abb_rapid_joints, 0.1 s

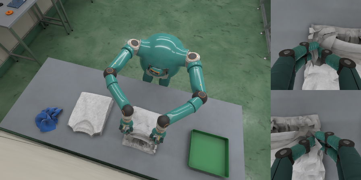R joints 114 43 -77 66 -98 78 -41, 692 -103 127, 32 0 -95, 0 -100 0, 0, tips 0 -8 145, 12 6 146, -12 6 146. L joints 112 43 -74 65 -100 80 -43, 695 117 128, 32 0 -95, 0 -100 0, 0, tips 0 6 144, 12 -2 145, -12 -7 147. Torso joints 405. Base. Camera 914 26 1218, -45 -13 -88, -29 96 1
T_ROB_R: MoveAbsJ [113.9,42.7,-77.5,65.6,-97.8,78.0,-40.8], vmax, fine, tool0;
T_ROB_R: g_MoveTo 0.0;
T_ROB_R: Set_thumb [0.0,-8.2,144.8];
T_ROB_R: Set_index [11.5,6.3,146.3];
T_ROB_R: Set_middle [-11.5,6.4,146.4];
T_ROB_L: MoveAbsJ [111.8,43.4,-73.5,65.2,-100.3,80.0,-42.8], vmax, fine, tool0;
T_ROB_L: g_MoveTo 0.0;
T_ROB_L: Set_thumb [0.0,6.4,144.1];
T_ROB_L: Set_index [11.5,-2.4,145.0];
T_ROB_L: Set_middle [-11.5,-6.8,146.9];
Set_torso [405.1];
Set_base [0.0,0.0,0.0];

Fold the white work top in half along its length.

T_ROB_R: MoveAbsJ [112.7,40.0,-77.9,60.4,-98.4,76.2,-43.5], vmax, fine, tool0;
T_ROB_R: Set_thumb [0.0,-0.8,141.5];
T_ROB_R: Set_index [11.5,0.2,143.9];
T_ROB_R: Set_middle [-11.5,0.4,144.0];
T_ROB_L: MoveAbsJ [110.6,41.0,-74.0,60.4,-101.0,77.9,-45.2], vmax, fine, tool0;
T_ROB_L: Set_thumb [0.0,-9.4,135.3];
T_ROB_L: Set_index [11.5,7.6,140.0];
T_ROB_L: Set_middle [-11.5,8.8,139.6];
Set_base [-0.2,0.2,0.0];
